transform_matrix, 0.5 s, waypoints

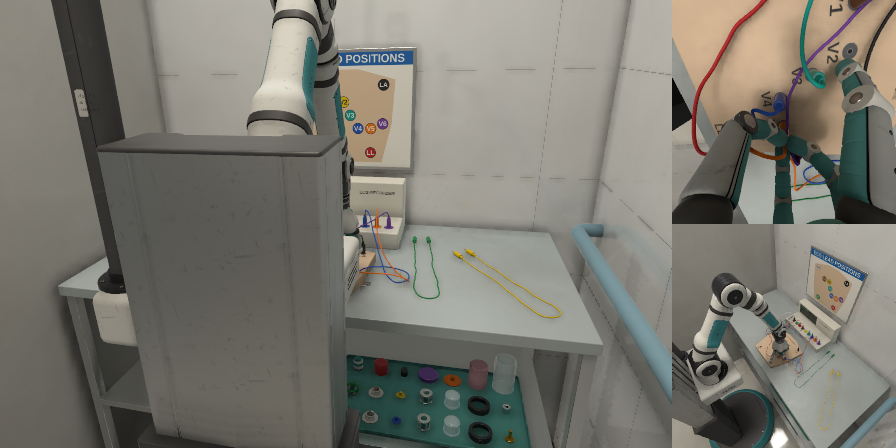R 471 5 61, 0 0 -100, 49 -87 0, 2, tips 0 -8 133, 90 -29 145, 7 6 133, -7 7 133, -90 -29 145. Base. Camera -580 -251 570, 91 23 -35, 23 -97 -3
matrix: 0.870 0.493 -0.004 0.471 0.493 -0.870 -0.001 0.005 -0.004 -0.001 -1.000 0.061; gripper: 0.002; thumb: 0.000 -0.008 0.133; index: 0.090 -0.029 0.145; middle: 0.007 0.006 0.133; ring: -0.007 0.007 0.133; little: -0.090 -0.029 0.145
base: 0.000 0.000 0.000

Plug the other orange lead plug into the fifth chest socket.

matrix: 0.870 0.493 -0.003 0.471 0.493 -0.870 -0.002 0.005 -0.004 0.000 -1.000 0.060; gripper: 0.043; thumb: 0.000 -0.029 0.133; index: 0.113 -0.037 0.129; middle: 0.017 0.024 0.132; ring: -0.018 0.024 0.133; little: -0.113 -0.037 0.129
